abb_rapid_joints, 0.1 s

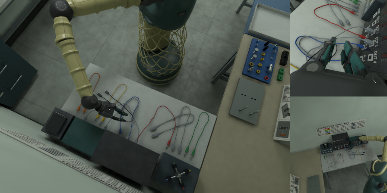R joints 152 72 6 91 -25 -47 101, 724 -610 110, 42 57 -70, 81 -59 0, 26. Torso joints 629. Base. Camera 983 -580 1175, -30 13 -95, 34 94 2
MoveAbsJ [152.2,72.4,5.9,90.6,-25.0,-47.0,101.0], vmax, fine, tool0;
g_MoveTo 26.1;
Set_torso [629.2];
Set_base [0.0,0.0,0.0];

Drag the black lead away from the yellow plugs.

MoveAbsJ [149.4,72.1,7.4,90.3,-24.1,-46.1,99.6], vmax, fine, tool0;
